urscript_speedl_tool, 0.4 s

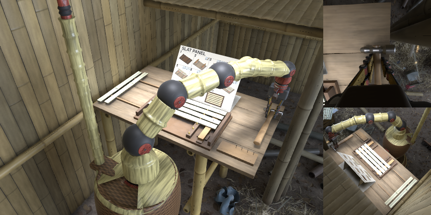R 588 893 1100, -1 100 0, 84 1 -54, 23. Base. Camera 1713, -1 61 80, 100 2 0

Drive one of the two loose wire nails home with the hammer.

speedl(in_tool([-0.092, -0.052, -0.140, 0.45, 0.05, 0.13]), a=5)
rq_move(253)
set_base([0.000, 0.000, 0.000])
